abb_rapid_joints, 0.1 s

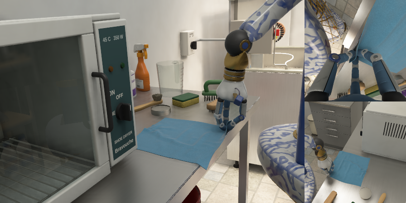R joints -54 -3 35 132 -5 46 48, 86 318 17, 9 8 -99, 71 69 12, 4, tips 0 -8 146, 9 6 147, -9 6 147. Torso joints 405. Camera -704 714 374, 93 -20 -30, -23 -97 -7
MoveAbsJ [-53.6,-2.8,34.8,131.5,-4.5,45.9,47.6], vmax, fine, tool0;
g_MoveTo 3.8;
Set_thumb [0.0,-7.5,146.4];
Set_index [9.2,6.1,147.4];
Set_middle [-9.5,5.8,147.4];
Set_torso [404.8];

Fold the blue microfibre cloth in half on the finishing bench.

MoveAbsJ [-53.0,-2.9,33.9,129.3,-2.7,48.6,45.0], vmax, fine, tool0;
g_MoveTo 0.9;
Set_thumb [0.0,-5.8,145.6];
Set_index [8.2,5.2,147.0];
Set_middle [-8.2,4.8,146.9];
